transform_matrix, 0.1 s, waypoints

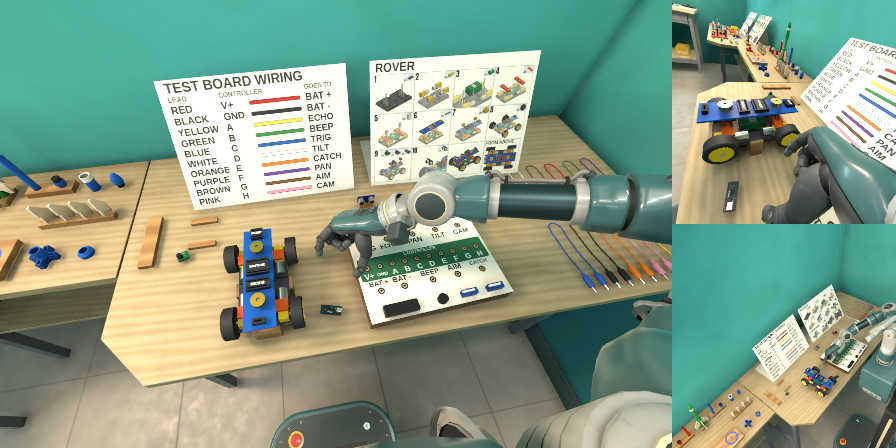R 393 -65 850, -27 31 -91, 65 76 6, 47, tips 15 4 124, 15 89 125, 6 44 74, -10 40 66, -21 39 60. Base. Head -10 54. Camera 124 -16 1359, 57 -9 -81, -17 -99 0
matrix: -0.709 0.650 -0.274 0.393 0.574 0.758 0.311 -0.065 0.410 0.063 -0.910 0.850; gripper: 0.047; thumb: 0.015 0.004 0.124; index: 0.015 0.089 0.125; middle: 0.006 0.044 0.074; ring: -0.010 0.040 0.066; little: -0.021 0.039 0.060
base: 0.000 0.000 0.000
head: -0.167 0.950

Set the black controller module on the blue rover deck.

matrix: -0.819 0.292 -0.493 0.356 0.246 0.956 0.157 -0.048 0.518 0.007 -0.855 0.820; gripper: 0.048; index: 0.015 0.090 0.125; ring: -0.010 0.040 0.065
head: -0.169 0.949
